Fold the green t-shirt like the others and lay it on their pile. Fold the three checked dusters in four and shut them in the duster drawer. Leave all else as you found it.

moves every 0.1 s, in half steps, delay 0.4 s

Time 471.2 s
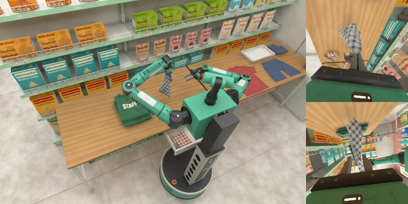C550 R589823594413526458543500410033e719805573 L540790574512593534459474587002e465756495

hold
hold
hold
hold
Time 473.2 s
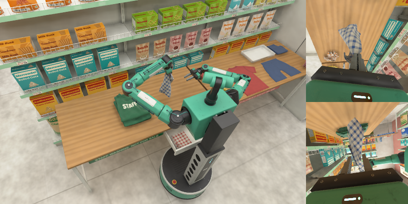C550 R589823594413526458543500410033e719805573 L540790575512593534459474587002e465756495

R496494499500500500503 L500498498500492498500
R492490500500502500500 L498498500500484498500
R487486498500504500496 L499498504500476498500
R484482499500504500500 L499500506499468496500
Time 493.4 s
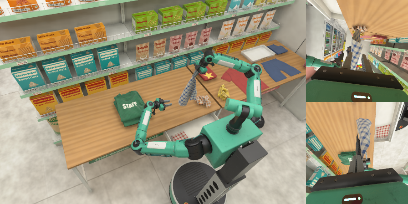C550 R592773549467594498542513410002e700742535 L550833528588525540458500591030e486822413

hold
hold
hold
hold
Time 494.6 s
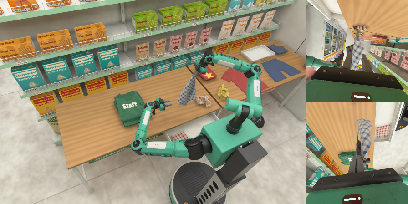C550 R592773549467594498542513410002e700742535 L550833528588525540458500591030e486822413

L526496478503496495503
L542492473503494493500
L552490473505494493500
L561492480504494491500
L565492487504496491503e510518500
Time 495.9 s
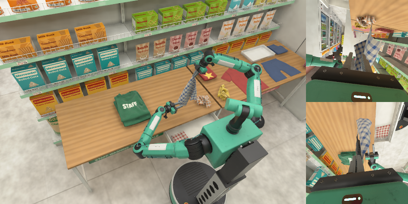C550 R592773549467594498542513410002e700742535 L574831522587513548452500588028e490829411

hold
hold
hold
hold
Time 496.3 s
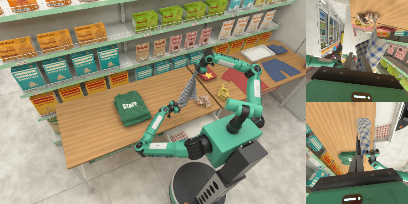C550 R592773549467594498542513410002e700742535 L580830525587510548452500587028e492832414

hold
hold
hold
hold
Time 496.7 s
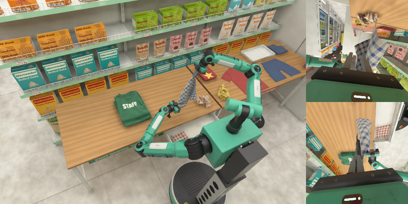C550 R592773549467594498542513410002e700742535 L580830525587511548452500587028e492832414

hold
hold
L511496504
L522496510e505496524
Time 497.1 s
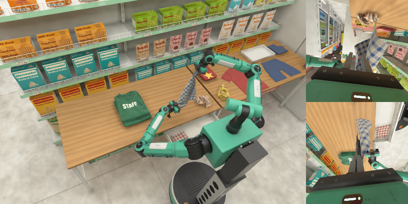C550 R592773549467594498542513410002e700742535 L580830525587511548452500587028e492832414

L534496516
L541496520
L545496522
L543496522500500500505
L543496522
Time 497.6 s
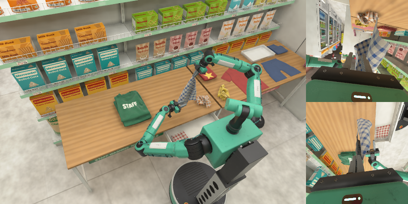C550 R592773549467594498542513410002e700742535 L582830526587510548452500588028e493831416

L545496520500500500497e516494542
L540496516
L534496516
L527498511
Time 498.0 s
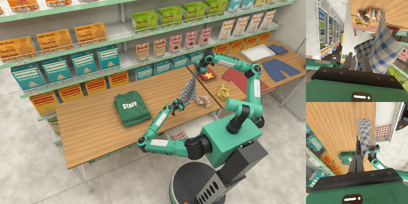C550 R592773549467594498542513410002e700742535 L590830530587510548452500588030e496832424

L518496507
L509496502
hold
hold
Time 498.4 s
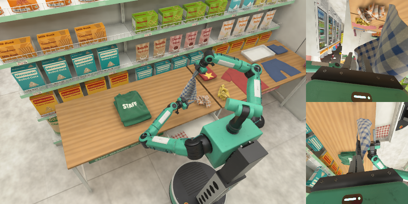C550 R592773549467594498542513410002e700742535 L600829535587510548452500588030e499831432

hold
hold
hold
L499498496
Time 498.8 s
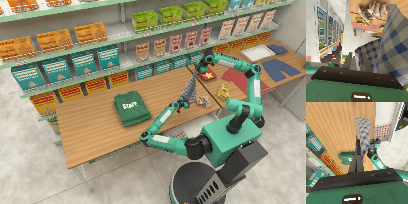C550 R592773549467594498542513410002e700742535 L602829536587510548452500588030e500830434

hold
hold
hold
hold
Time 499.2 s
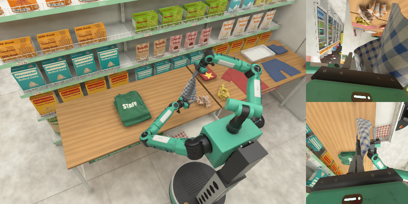C550 R592773549467594498542513410002e700742535 L602829536587510548452500588030e500830434

hold
hold
hold
hold
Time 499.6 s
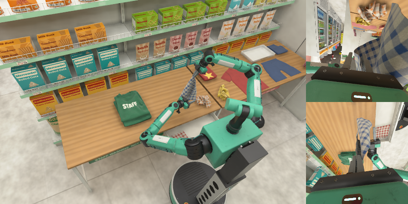C550 R592773549467594498542513410002e700742535 L602829536587510548452500588030e500830434

hold
L506500499
L513500502
L513500502
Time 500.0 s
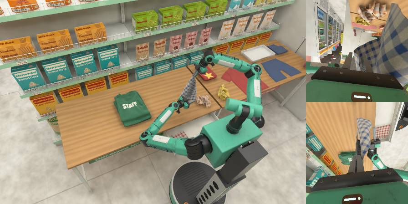C550 R592773549467594498542513410002e700742535 L602829536587510548452500588030e500830434

L509498502
L504498499
L502498498
hold
L502498498500500500470
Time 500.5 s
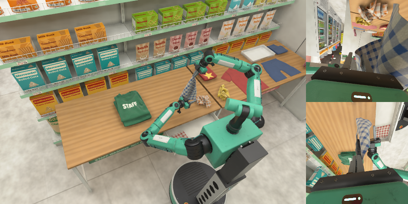C550 R592773549467594498542513410002e700742535 L604829537587510548452500588030e501831435

hold
hold
hold
hold
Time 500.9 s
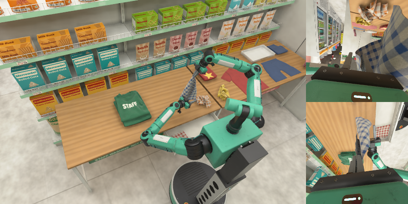C550 R592773549467594498542513410002e700742535 L604829537587510548452500588030e501831436

hold
hold
hold
hold
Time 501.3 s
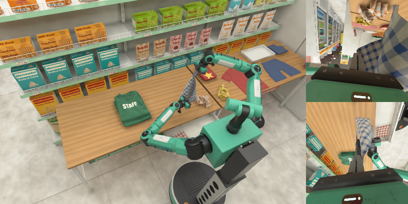C550 R592773549467594498542513410002e700742535 L604829537587510548452500588002e501831436

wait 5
R505502495502500498500 L486496491497500507500
R509506492501500496500 L470496482494500511500
R512510487501500496500 L454492473491500518500e452436485
R515512483503500493500 L446490466490502520500e445422482
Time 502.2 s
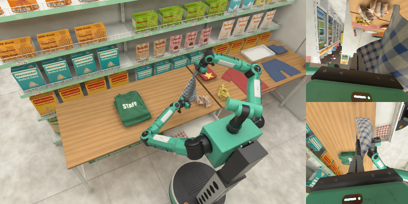C550 R592773549467594498542513410002e700742535 L604829537587510548452500588002e501830436

R519514484502500491500 L440488465488502523500e449418480
R522516485502500491500 L440486465487502525500e457422478
R520520486502500491500 L443484469485502527500
R519522484502500491500 L447482470484502530500
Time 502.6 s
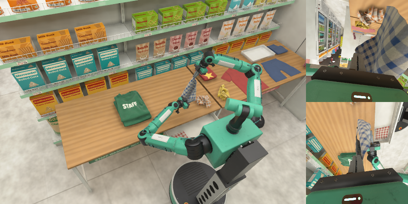C550 R594775548469595498542512410002e701742535 L599829534586519548451500587002e495822434

R517520484503500493500 L452480473484502530500
R517520484503500493500 L456478474484504532500
R515520485 L457476478484504532500
R516520487501500496500 L457474480484504530500
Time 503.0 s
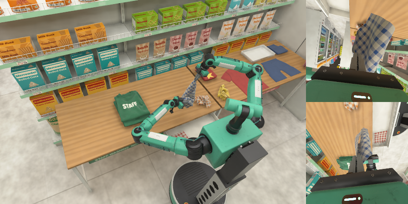C550 R598778545475597500543512410002e703742535 L585826527581539544452499588002e485805428

R516520487501502494500 L459472480484502530500e497438507
R513520485501502494500 L461470477486502531500e499438506
R511520485501500496500e498500500 L465470476486504531500e504444511
R512522487501500496500 L467470478484504530500e507448517
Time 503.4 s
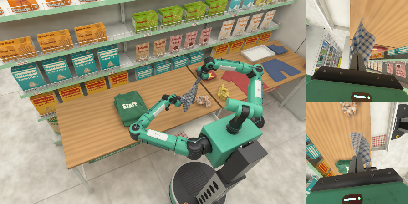C550 R601783542479598502543511411002e705743535 L575822522570561537454499589002e481790427

R512522487501500496500 L468472482486502531500
R510522488501500496500 L468470484488500533500
R510524488 L470472482490498533500
R510524488501500496500 L470470482490498533500
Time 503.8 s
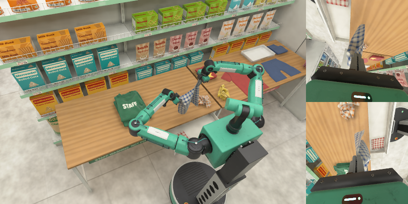C550 R604788540483599503543510410002e706743535 L566816517555579528456499590002e480777427

R508524490 L472470483490500533500
R506524491499500496500 L475472485490500533500
R507524493499500496500 L476476484492498530500e517454515
R505520493 L481478487493498526500
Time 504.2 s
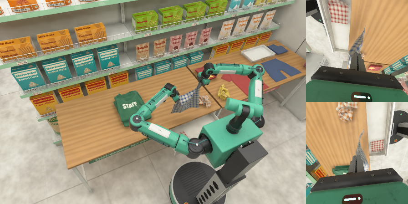C550 R606793538486599504543509410002e706744535 L559810514535591520456497590002e482766430

R503514493 L487480488494500520500
R503508493502500500500 L494486491496500513500
L497492495499500506500
hold
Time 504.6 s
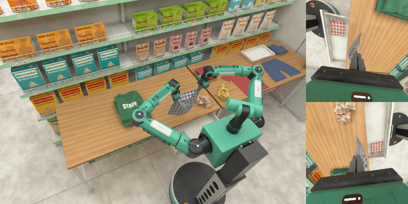C550 R607799536489599503543508410002e706746536 L553804511513598514457493590002e485757433

hold
hold
hold
hold
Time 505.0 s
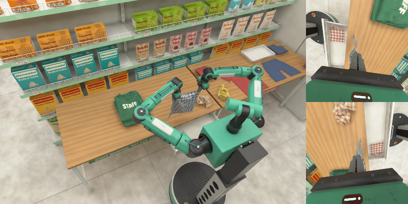C550 R608802535490599504543508410002e706747536 L551801509502599511457491590002e487752434

hold
hold
hold
hold
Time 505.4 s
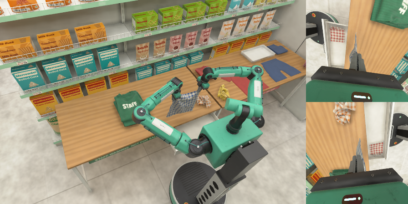C550 R607801535490599504543508410002e706747536 L551801509503599511457491590002e487752434

hold
hold
hold
R502500498
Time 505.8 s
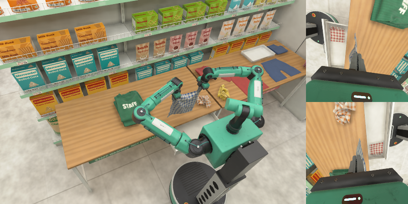C550 R607801535490599504543508410002e706747536 L551801509503599511457491590002e487752434

hold
hold
hold
hold
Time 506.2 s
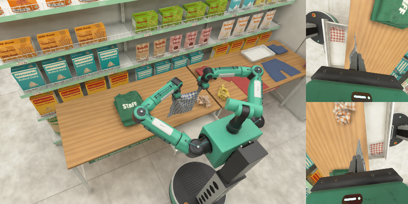C550 R607801535490599504543508410002e706747536 L551801509503599511457491590002e487752434

hold
hold
hold
hold
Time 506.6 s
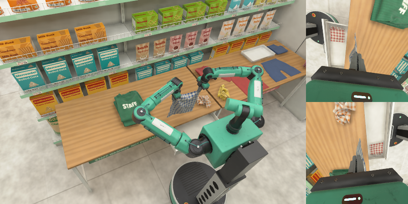C550 R608802535490599504543508410002e706747536 L551801509503599511457491590002e487752434

hold
L502500498
R504500499500500498500 L502504498
R504502499 L499508496498500502500
R504504499 L499508496
R506504499500500498500 L499508496498500500500
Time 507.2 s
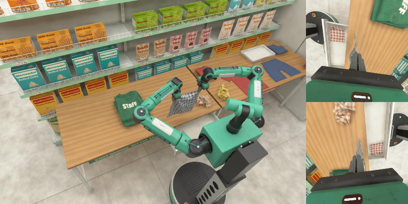C550 R608802535490599504543508410002e706747536 L551801509503599511457491590002e487752434

R506504499 L499510496498500500500
R504504497 L499510494
R504504499 L499510494498500502500
R506504499498500498500 L499508494
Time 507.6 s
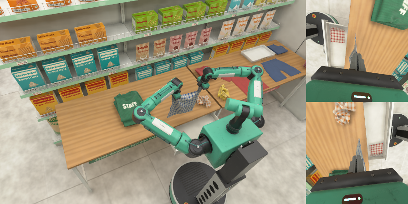C550 R608802536491599504543508410002e706747536 L551803509502599510457492590002e487753435

R506504499 L499508496498500500500
R504504499 L499510496498502500500
R504504499500500498500 L499510496
R504504499 L499510496498500502500
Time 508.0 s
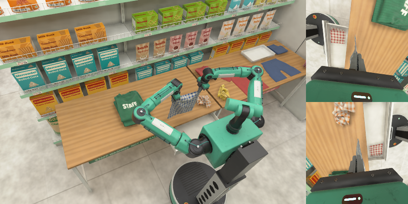C550 R609804536492600504543507410002e707748536 L550805509501600508457493590002e487754435

R504504499 L497510496
R504504499 L499510496498500500500
R505502497500500498500 L499510494498500500500
R505502497 L499510496
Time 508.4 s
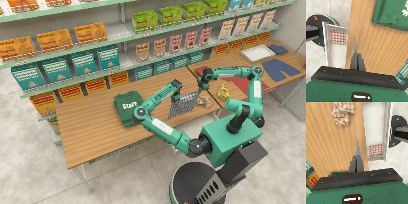C550 R610805536493600502543505410002e707749537 L550808508501600507458494591002e487755435

R504502499 L499510496498500502500
R504504499 L499510496
R506504499498500498500e498498498 L499510496498500500500
R505504497 L499510496498500500500e503500504
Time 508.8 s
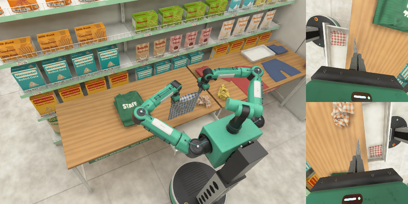C550 R610806536494600502543504410002e707749537 L549810508500600505458495590002e487756436

R504502497 L497510496
R504502497500500498500 L499508496
R504504499 L499508496498500500500
hold
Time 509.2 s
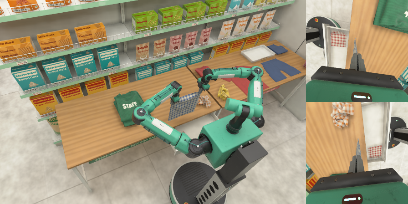C550 R611807536495600501543503410002e707749536 L549813507499600504458496590002e487757436

hold
hold
hold
hold
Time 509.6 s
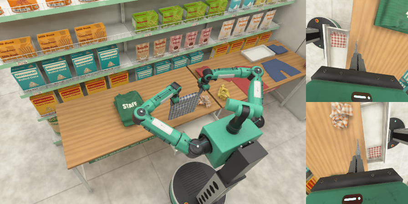C550 R612808536496600500543502410002e707749536 L549815507499600503457497590002e487757436

hold
hold
R499498496
hold
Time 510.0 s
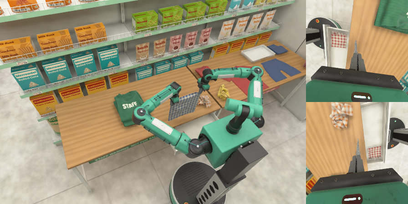C550 R612808536496600500543502410002e707749536 L549815507499600503457497590002e487757436

hold
R502498498
hold
hold
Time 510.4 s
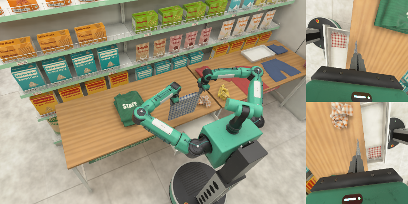C550 R612808536496600500543502410002e707749536 L549815507499600503457497590002e487757436

hold
R502510500500498500500 L500512498
R500524502498498498500 L498526500498502500500
R498538509 L495538507496502499500
R493546516498500498500 L493544516496500499500
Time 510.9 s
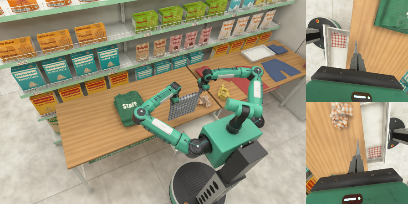C550 R612808536496600500543502410002e707749536 L548815507499600503457497590002e487757436

R490548522496500499500 L490546520498500498500
R485542527498500498500 L488544523498500498500
R484538532498500498500 L487540525498500498500e508520519
R484536534498500498500 L485536529498500498500e511516522
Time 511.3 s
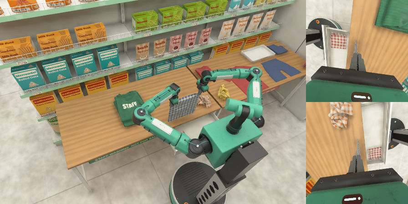C550 R611813537496600499543501410002e706752537 L548820508499600501458499591002e487760437

R485534536498500498500 L484534534496500499500
R483532536498500498500 L482534534496500499500
R481532538496500499500e465520507 L480532535498500498500
R479532539e462518505 L481530536498500498500
